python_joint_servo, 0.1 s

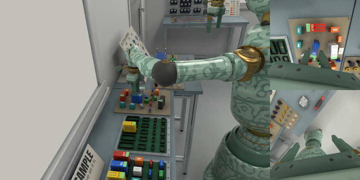R joints 142 35 -92 111 -93 120 -143, 393 -123 304, 0 0 -100, 0 -100 0, 110. L joints 114 64 -107 93 125 -100 80, 526 403 69, 1 0 -100, 36 -93 0, 30. Torso joints 234. Base. Camera -103 999 621, 62 -58 -53, -71 -70 -6
right.servo_j([2.482, 0.604, -1.613, 1.930, -1.625, 2.093, -2.499])
right.gripper.move(0.110)
left.servo_j([1.986, 1.121, -1.860, 1.622, 2.182, -1.742, 1.390])
left.gripper.move(0.030)
torso.move(0.234)
base.move(0.000, 0.000, 0.000)

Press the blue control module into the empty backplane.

left.servo_j([1.956, 1.121, -1.860, 1.623, 2.153, -1.707, 1.379])
